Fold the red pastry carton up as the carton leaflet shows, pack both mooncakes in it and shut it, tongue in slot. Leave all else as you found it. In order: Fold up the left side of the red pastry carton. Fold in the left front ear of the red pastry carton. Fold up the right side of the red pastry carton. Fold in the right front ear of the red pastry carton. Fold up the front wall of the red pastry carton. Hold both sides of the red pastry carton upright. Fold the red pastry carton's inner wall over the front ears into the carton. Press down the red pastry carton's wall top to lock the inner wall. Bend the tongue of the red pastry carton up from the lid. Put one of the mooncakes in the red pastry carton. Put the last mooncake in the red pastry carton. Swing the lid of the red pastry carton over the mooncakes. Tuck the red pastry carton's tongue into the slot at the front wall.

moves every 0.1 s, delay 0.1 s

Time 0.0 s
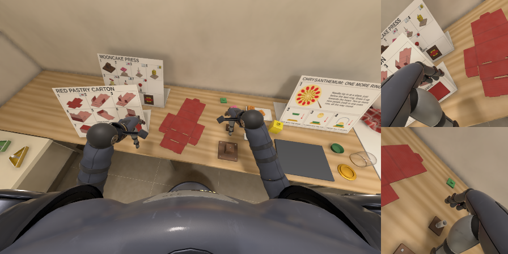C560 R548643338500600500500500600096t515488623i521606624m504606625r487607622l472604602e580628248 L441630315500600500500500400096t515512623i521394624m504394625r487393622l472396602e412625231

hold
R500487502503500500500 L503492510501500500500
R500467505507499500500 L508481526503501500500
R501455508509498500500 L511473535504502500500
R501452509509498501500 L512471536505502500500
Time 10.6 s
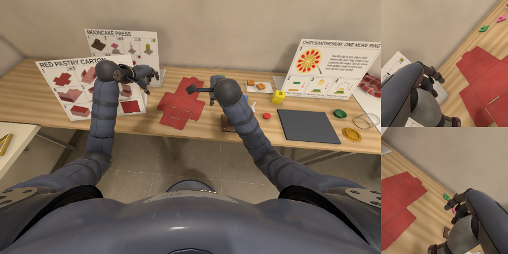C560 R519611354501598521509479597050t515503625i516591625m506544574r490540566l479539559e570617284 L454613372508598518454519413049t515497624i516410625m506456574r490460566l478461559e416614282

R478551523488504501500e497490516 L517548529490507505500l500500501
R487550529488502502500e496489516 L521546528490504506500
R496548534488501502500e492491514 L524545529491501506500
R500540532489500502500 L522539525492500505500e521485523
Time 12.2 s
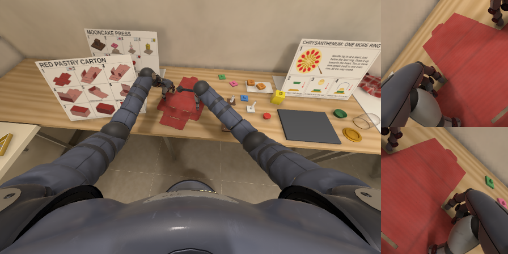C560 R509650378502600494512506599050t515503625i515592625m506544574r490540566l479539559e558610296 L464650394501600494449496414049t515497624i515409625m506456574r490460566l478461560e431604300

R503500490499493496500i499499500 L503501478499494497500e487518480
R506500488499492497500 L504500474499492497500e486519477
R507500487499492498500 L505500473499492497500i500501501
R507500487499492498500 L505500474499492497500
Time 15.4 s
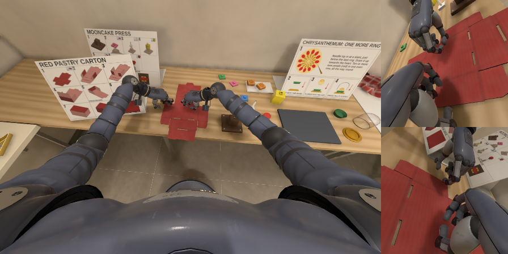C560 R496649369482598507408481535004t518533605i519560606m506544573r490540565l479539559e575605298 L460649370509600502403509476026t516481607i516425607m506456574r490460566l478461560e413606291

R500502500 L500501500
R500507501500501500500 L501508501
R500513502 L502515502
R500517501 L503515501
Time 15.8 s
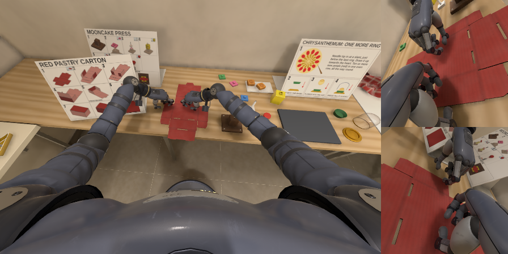C560 R496651370482598507409481536007t517531606i518563608m506544574r490540566l479539560e575605297 L460651370509600502403509476026t516481607i516425607m506456574r490460566l478461560e413606291

R500518500 L503511500
R500515499 L505506499
Rt500499501 L507503501
L508503502
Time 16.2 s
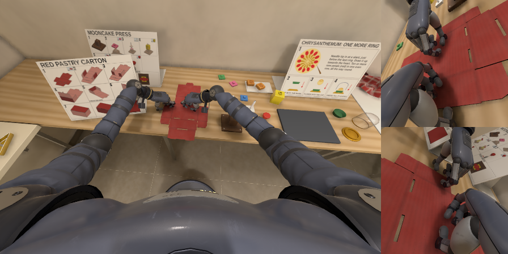C560 R495654371483598508409481536006t517532605i518563608m506544574r490540566l479539560e573606299 L462654371508600502403509476026t516482607i516425607m506456574r490460566l478461560e415607292

R498514500t501498502 L509502501
L509500501t500498499
R497514499 L508497502
Rt500499503 L507492502
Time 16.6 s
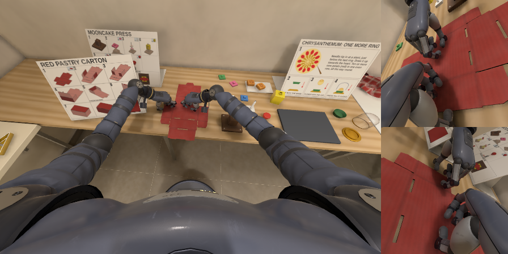C560 R496654371484598508409482536007t518531605i518563608m506544574r490540566l479539560e573605299 L464654371508600502403508476030t515485608i516425607m506456574r490460566l478461560e416607292

R497514499 L508488501t502495497
Rt500499503 L510487501t502494496
L511488501t503493496
L513488501t503493496
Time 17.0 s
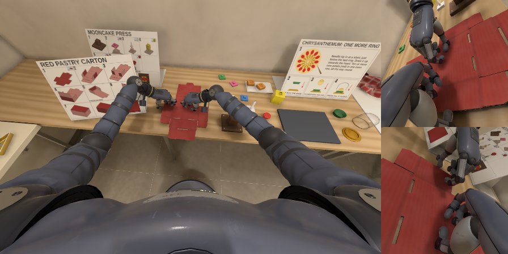C560 R496654371484598508409482536007t517531605i518563608m506544574r490540566l479539560e573605299 L465649371508600503403508476029t514485608i516425607m506456574r490460566l478461560e416607292

Rt501499503 L514489500t504493496
L512495501t504494496
Rt501499504 L508502501
hold
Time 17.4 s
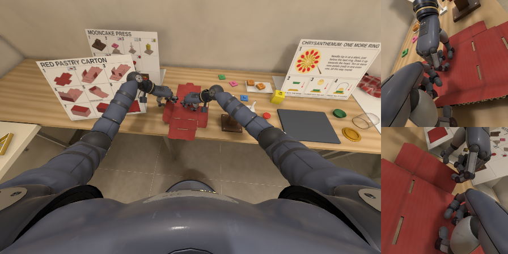C560 R495654371483598508409482536007t517531606i518563608m506544574r490540566l479539560e573606299 L467644371508600503403508476023t518479605i516425607m506456574r490460566l478461560e415606294

Lt501500499
Rt502499504 Lt500501500
Lt500502501
L501508502500500499500t500503501
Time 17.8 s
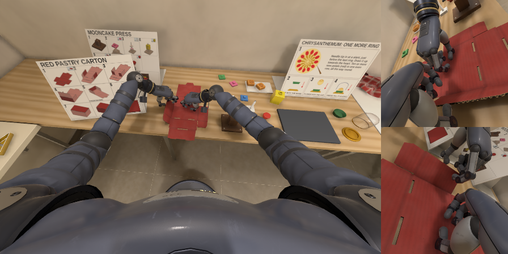C560 R495654371483598508409481536007t517531606i518563608m506544574r490540566l479539560e573606299 L467644371508600503403508476023t518478604i516425607m506456574r490460566l478461560e415606294

R501512499 L492509503501500495500t500503501
R502510499t502498504 L484512503501499493500t500502501
L483521504501495495500
R501510498 L488525503500492498500t499501501
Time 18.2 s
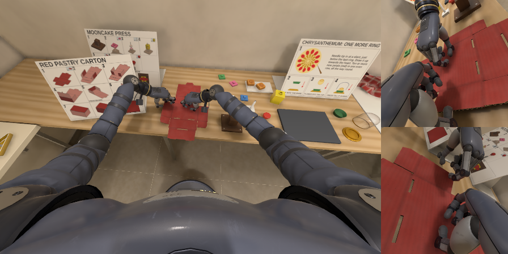C560 R495653371483598507409481536006t518533606i518563608m506544574r490540566l479539560e573605298 L462648371515599504405515474026t517481606i516425607m506456574r490460566l478461560e413608290

Rt501496504 L499520501500493500500
L507509502500494499500
Rt501495504 L509502502501494497500
L509497501503494494500
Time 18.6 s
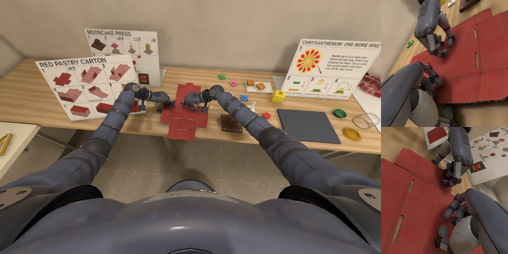C560 R495654371482598508409481536005t518533606i518563608m506544574r490540566l479539560e573606298 L463653371517598506408518465026t516482607i516425607m506456574r490460566l478461560e414611287

Rt501494504 L507491501504493490500
L506486501504492489500
Rt501493504 L507483501504488490500
L510483502502485491500
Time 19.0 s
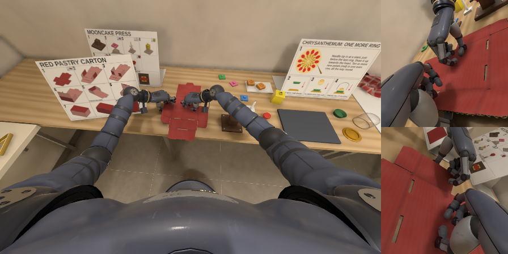C560 R496653371482598508409481536006t518532607i518563608m506544574r490540566l479539560e573606298 L467649371528595514415531457026t516482607i516425607m506456574r490460566l478461560e414614282

Rt500493503 L513485502500484493500
L516488502499484495500t500499499
L518491502498484495500
L519493502497484493500
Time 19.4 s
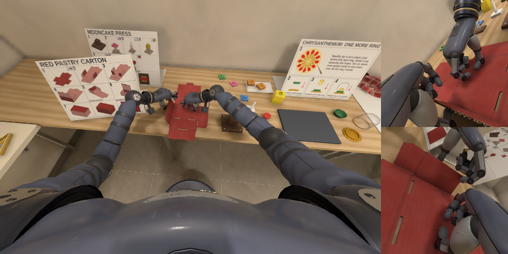C560 R495653371483598508409481536008t517531606i518563608m506544574r490540566l479539560e574606298 L472642372533592521431539438027t516482607i516425607m506456574r490460566l478461560e416619275

L519497501497484493500
L517502500497484494500
L515506500496484494500t502499499
L513508501497486494500e520509487
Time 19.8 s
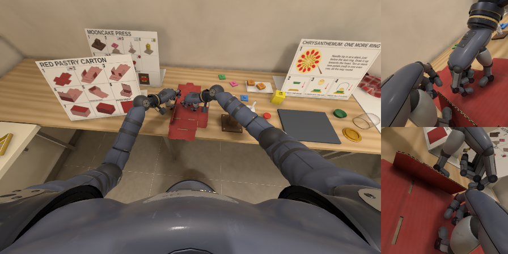C560 R495653371483598508409481536008t517531606i518563608m506544574r490540566l479539560e573606298 L480641372537589526455542421026t515481606i516425607m506456574r490460566l478461560e426625268

L508507501499491496500t502499500e508504492
Rt501494503 L500503500502497499500t503500500e495500495
L487496497505501502500e482499493
Rt501494502 L475494493508503504500t501501500
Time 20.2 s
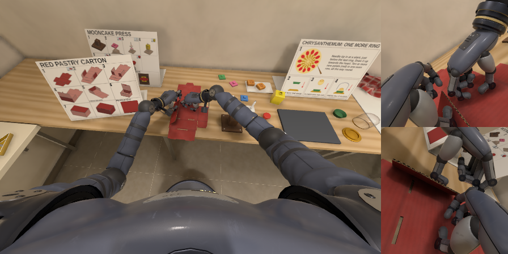C560 R495654371483598508409481536007t517531606i518563608m506544574r490540566l479539560e573606298 L481642372538587530463545419025t517480606i516425607m506456574r490460566l478461560e427626266

Rt501495502 L469499489510503504500
Rt501495501 L468505485511503503500t500501501
L470510481510504503500t500501501
Rt501496500 L474509479509504503500t499501500
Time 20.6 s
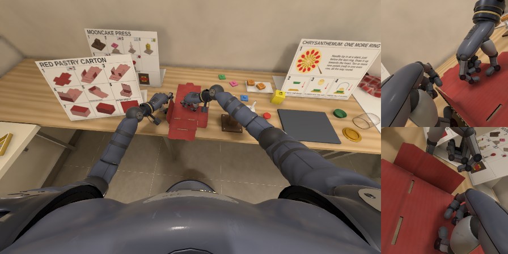C560 R495654371483598507409481536008t517531606i518563608m506544574r490540566l479539560e573606298 L468641366535584542456554428026t518481606i516425607m506456574r490460566l478461560e414624258

Rt501496500 L478500480508503500500
Rt501496500 L484492483507502498500t499500500
Rt501496500 L492493491
hold
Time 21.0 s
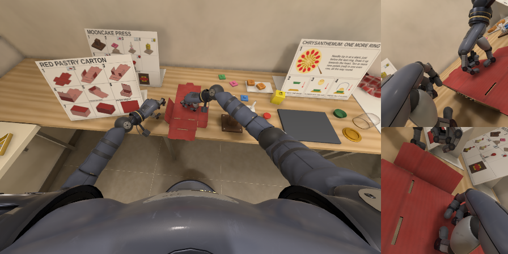C560 R495654371483598507408482536008t517531604i518563608m506544574r490540566l479539560e573605298 L459641358536579550453561436026t517482606i516425607m506456574r490460566l478461560e399618248

Rt501495501
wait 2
Rt501494502 L500501501
hold
Rt501494502 L501501502
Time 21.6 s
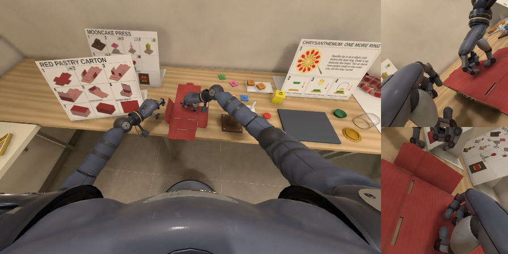C560 R495654371483598507408481536008t517530603i518563608m506544574r490540566l479539560e573605298 L459640358536579550454562436026t516482606i516425607m506456574r490460566l478461560e398618248

Rt501493502
L501501501
hold
hold
Rt502493502
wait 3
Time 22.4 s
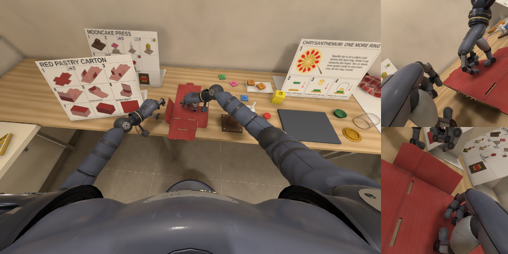C560 R495653371483598507408482536010t517528603i518563608m506544574r490540566l479539560e573605298 L459641358536579550454562436026t516482606i516425607m506456574r490460566l478461560e398618248

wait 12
Le490492505
Le477481512
Rt502494502 Le472476515
Le476477515
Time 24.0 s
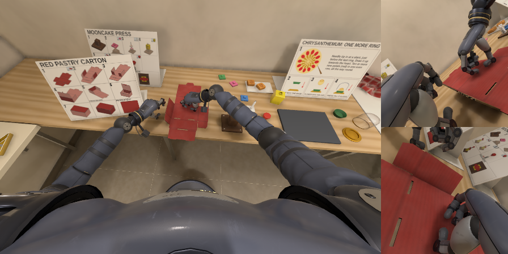C560 R495653371483598507408482536010t518528603i518563608m506544574r490540566l479539560e573605298 L459641358536579550453561436026t516482606i516425607m506456574r490460566l478461560e391612252

Le482481513
Le487484511
hold
Le492490507
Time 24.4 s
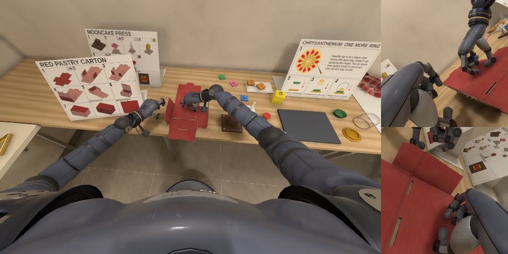C560 R495654371483598507408482536010t518528603i518563608m506544574r490540566l479539560e573605298 L459641358536579550453562436026t516482606i516425607m506456574r490460566l478461560e385605256

hold
Le494491506
hold
Le496493505
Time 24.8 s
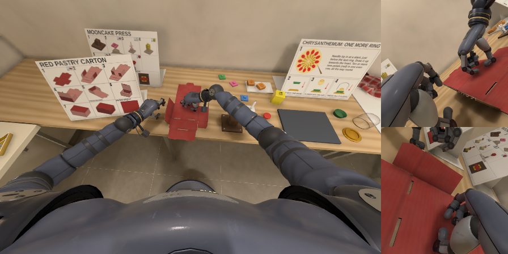C560 R495653371483598507408482536010t518528603i518563608m506544574r490540566l479539560e573605298 L459641358536579550453562436026t516482606i516425607m506456574r490460566l478461560e383603258

hold
Le496494505
hold
Le497495504
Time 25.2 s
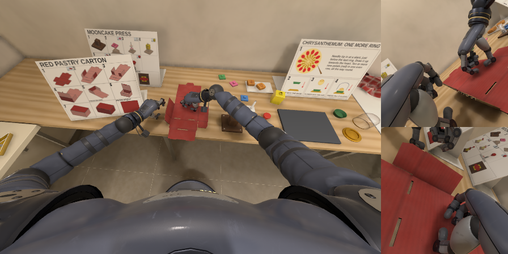C560 R495653371483598507408482536010t518528603i518563608m506544574r490540566l479539560e573605298 L459641358536579550453562436026t516482606i516425607m506456574r490460566l478461560e381600260

hold
L503500497501501499500t499507506i499492508
L508500490503501497500t499511514i499484518
L512500486504500497500t498520517i499479516
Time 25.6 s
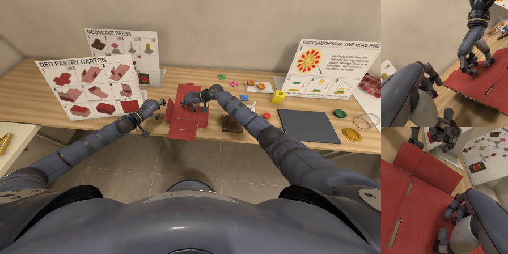C560 R495653371483598507408482536010t518528603i518563608m506544574r490540566l479539560e573605298 L460640357538578550454563438032t516485610i516420613m506456574r490460566l478461560e381599260

Rt502494502 L515501486503499498500t499516511
L517500490502499499500t502510504e510513490
L519500494501499500500t500504500e509510497
L520500497500498500500e511510500
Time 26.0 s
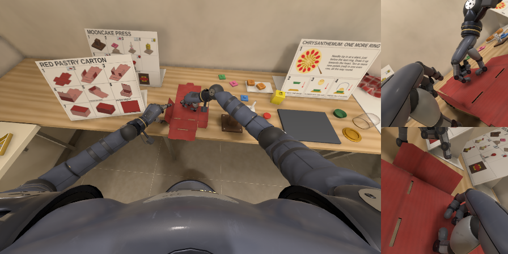C560 R495653371483598507408482536011t518528603i518563608m506544574r490540566l479539560e573605298 L468640351539574554456567440060t516503625i515402626m506456574r490460566l478461560e386607253

L520500499500496500500e514512500
L519500500500494500500e518516498
L519500501500491500500e523520494
L518499505500488500500e530524493
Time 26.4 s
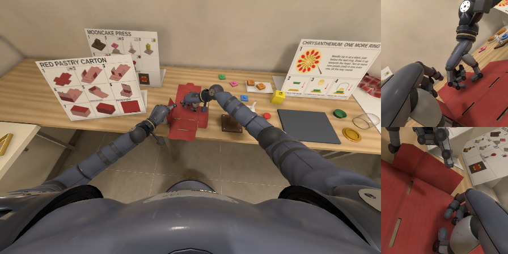C560 R495653371483598507408482536011t518528603i518563608m506544574r490540566l479539560e573605298 L475640351535574557460567437062t513506624i515402626m506456574r490460566l478461560e391612253

L518498510500485500500t503499501e538526494
L516498514500484500500e541524497
L512497518500485500500e540520501
L507497521500486500500t503497501
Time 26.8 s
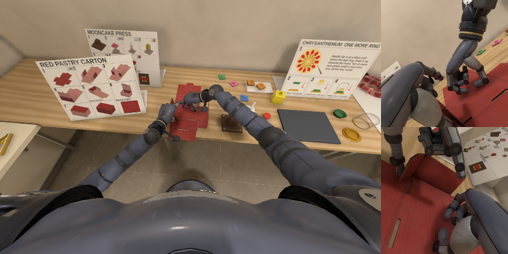C560 R495654371483598507408482536011t518527603i518563608m506544574r490540566l479539560e573605298 L481639357521574563477567429063t514507624i515402626m506456574r490460566l478461560e410624251

L504498522500487500500
L500498521500488500500t502496501
L496498519500490500500
L493499516500491500500t501497500
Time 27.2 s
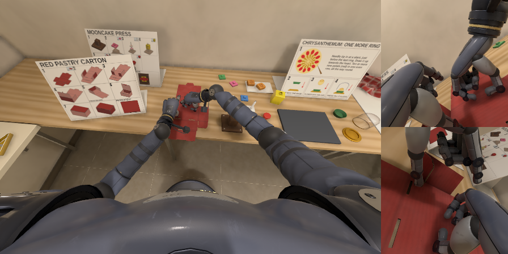C560 R495653371483598507408482536011t518527603i518563608m506544574r490540566l479539560e573605298 L481638364511575566488567426061t516505625i515402626m506456574r490460566l478461560e420627253

L492501513500492500500t500498500
L494502508500494501500
L497501504t498499500
Rt502495502
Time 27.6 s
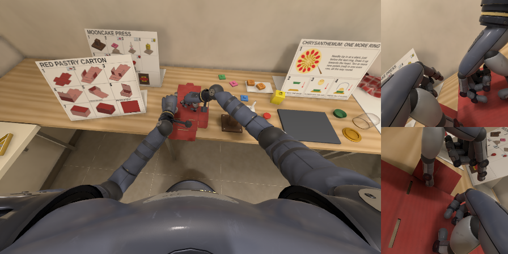C560 R495653371483598507408482536011t518527603i518563608m506544574r490540566l479539560e573605298 L478638369504575566496567425060t517504625i515402626m506456574r490460566l478461560e426629255

hold
Lt497500500
hold
hold
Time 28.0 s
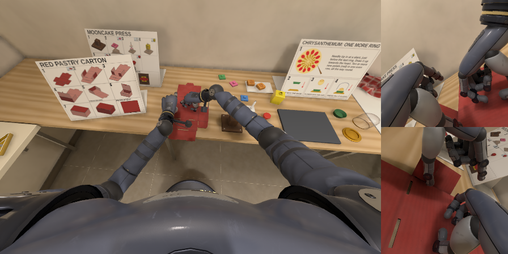C560 R495653371483598507408482536011t518527604i518563608m506544574r490540566l479539560e573605298 L478638369504575566496567426060t516504625i515402626m506456574r490460566l478461560e427629255

Lt498501499
hold
hold
Lt498501500
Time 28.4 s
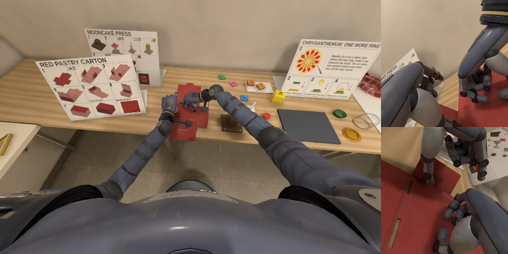C560 R495653371483598507408482536011t518527604i518563608m506544574r490540566l479539560e573605298 L478638369504575566496567426061t514505624i515402626m506456574r490460566l478461560e427629255

hold
Lt499501500
R500501501500500500500
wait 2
Rt500497501
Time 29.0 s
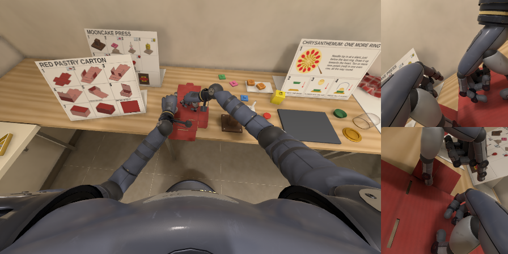C560 R495653371484599507408483536015t520524605i518563608m506544574r490540566l479539560e572605298 L478638368504575566495566425062t514506624i515402626m506456574r490460566l478461560e426629254

R501501499
R500500500500500500500
Rt499498501
Rt499499500 Lt500499501
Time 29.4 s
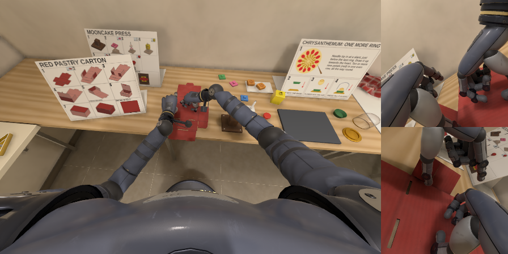C560 R495653371484598507408482536016t520522606i518563608m506544574r490540566l479539560e572605298 L478638368504575566495566425062t514506624i515402626m506456574r490460566l478461560e426629254

Rt499498501
R500500500t499500500
Rt499499501 Lt500499500
Rt499500500
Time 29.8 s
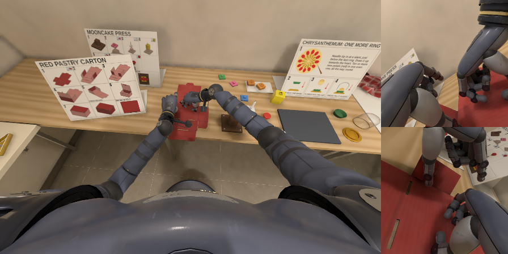C560 R495653371484598507408482536017t519522606i518563608m506544574r490540566l479539560e572605298 L478638368504575566495566425061t515505625i515402626m506456574r490460566l478461560e426629254

Rt499499500
Rt497490500i498510500 L502500499500501500500t500497500i500504500
Rt496487501i498512500 L509499494500503500500t500491499i500511495
L516498491497507500500t500489495i500510494
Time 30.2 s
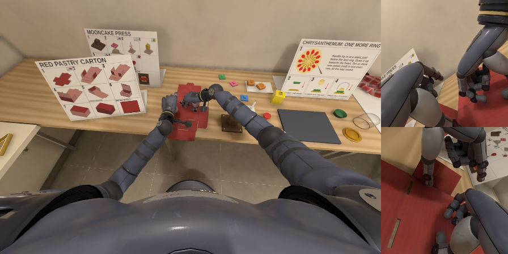C560 R495653371484598507408482536019t517520606i518565608m506544574r490540566l479539560e573605298 L478638368504575566495566425060t515504625i515403626m506456574r490460566l478461560e426629254

Rt499493500 L518500497487512502500t500491493i500511487e474486532
R502502500t500497499 L517504504479517505500t500503500i501511486e464473554
R508494498499501501500t502498499 L511509507478524508500t500510504i501511489
R517484493t502498499 L508511505481529508500t500502504i500500502
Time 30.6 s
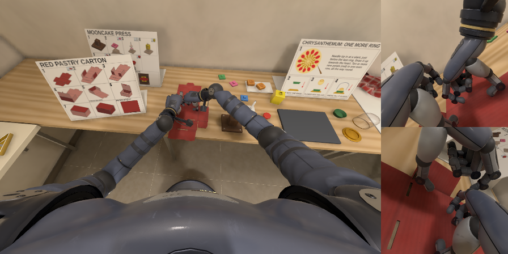C560 R495652371484598507408482536032t514512608i516575608m506544574r490540566l479539560e573605299 L485638367511585552480553418041t515494620i515419613m506456574r490460566l478461560e418623266

R524480491499502499500t503498499 L504513502485530508500t501479493i501507505m500500498r500500498l501500498
R531484492499503497500t501505499i500502500 L501514502488529507500t500490492i500501500m500501500r500501500l501500500
R534493492498504497500t500507498i500502499 L498512504491528505500t500490484i500500499m500500501r500500501
R536499494498504497500 L497511505494527504500t501496487i500499500r500500501e492466529
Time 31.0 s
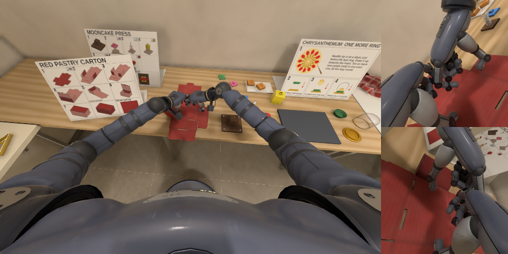C560 R504648367487599506409485538032t517512608i517575608m506544574r490540566l479539560e582604295 L488643367517595526441530425032t516485619i515419614m506456573r490460565l479461559e403604286

R533504492498503497500 L498507507496526503500t501493491i500497502e505482521
R528505493498502498500t500501500i500499500 L500507506497527503500t501493497i500499501e515492517
R521504495499502498500 L501506506498529502500t501489499
R514504497 L501506506498528501500
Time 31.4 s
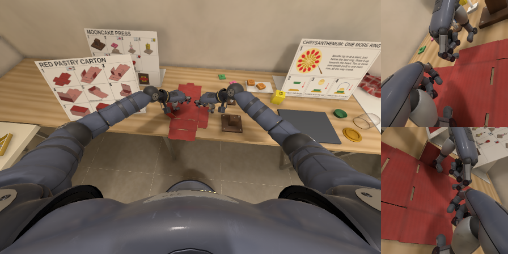C560 R519648364491599504410490543027t516518606i517576607m506544574r490540566l479539560e592603290 L487648369518598511415521453027t517479607i515418613m506456575r490460566l479461560e404595296

L501505505499523501500
R502501500 L501503503500516501500
hold
L500500500500502500500t500501500
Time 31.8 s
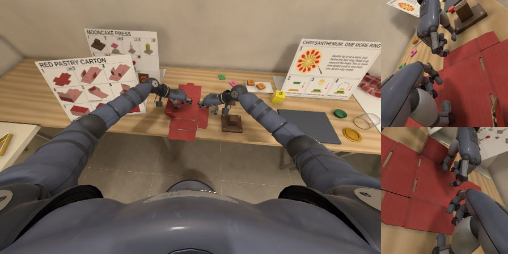C560 R522649363492600504411491544026t516518606i517575607m506544574r490540566l479539560e595603288 L487650371519598503403519485018t518470606i515418613m506456575r490460566l479461560e415594302

Lt499502499i501512496m500500498r500500498l500500498
Lt499506500i500503496m500500499r500500499l500500499
Lt500503500i501508495m500501500r500500501
Li501506497m500500501r500500501l500500501
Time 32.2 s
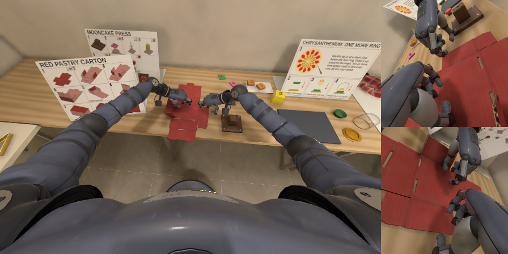C560 R523649363492600504411491544026t516518606i517575607m506544574r490540566l479539560e595603288 L488650371519598503403519485019t517474606i516424610m506456573r490460565l479461559e415594303

Li501508498
Lt500499500i501506499
Lt500498500i501505500
R500505500 L501506500i500505500
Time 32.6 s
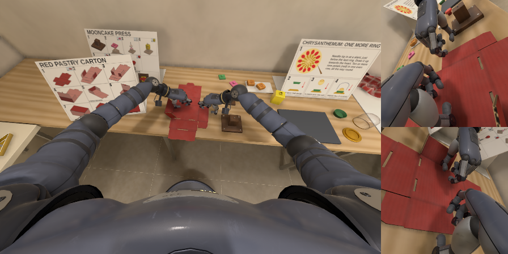C560 R523649363492600504411491544026t516518606i517575607m506544574r490540566l479539560e595603289 L488650371519598503403519485015t517474606i517432607m506456574r490460566l479461560e415594303

R500512499500501500500 L502512499t500498500i500504500
R499514499 L502517499t500498500
R498512500 L501518499t500498500i500501500
R495507501 L500515499t501493497i502509496m500500498r500500498l500500499
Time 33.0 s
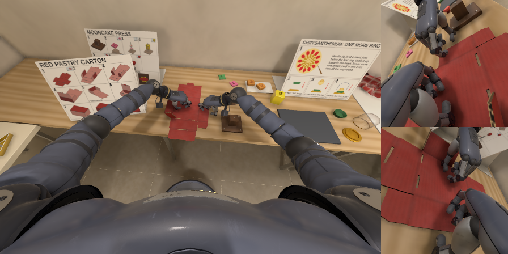C560 R522654363492600504411491545026t516518606i517575607m506544574r490540566l479539560e593605288 L488654371519598503403519485010t518471605i518436608m506456574r490460566l479461560e417595303

R493504503 L500515499t501485494i503516492m500500497r500500497l501500497
R492503504 Lt502484494i503515492m500500497r500500497
R492502504499500500500 L504514499t500501502i498492504m500500502r500500502l500500501
R492500502 L506513498t500507505m500500502r500500502
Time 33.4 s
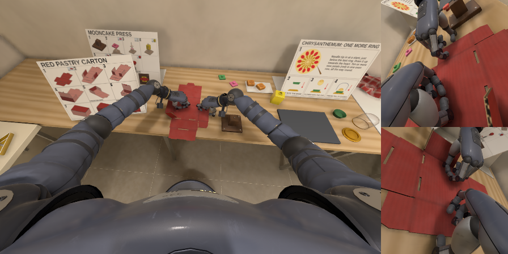C560 R520655364493600504411491545028t516517607i517575607m506544574r490540566l479539560e591605290 L488655372517598504403518485000t517463602i521450601m506456571r490460563l479461557e418595304

R493497502t500503499 Lt500508506m500500503
R494493503 L502514499t501505504m500500501r500500501
R493488503t501504498 Lt501504504
R491486503
